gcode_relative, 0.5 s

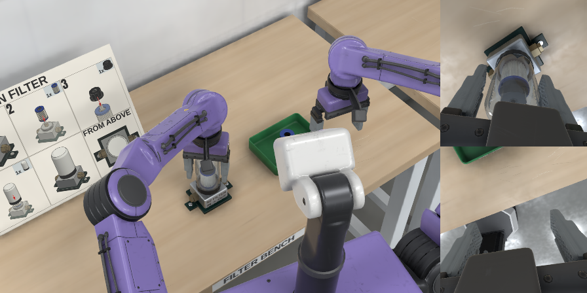R 459 -297 203, 0 0 -100, 0 -100 0, 94. L 553 -27 86, 0 1 -100, -53 -85 0, 70. Base. Camera -369 321 1300, 61 -25 -75, -40 -92 -2

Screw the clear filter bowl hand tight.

T2 G91 G1 X0.0 Y-0.9 Z-0.6 A0.0 B0.0 C0.2 S29.6
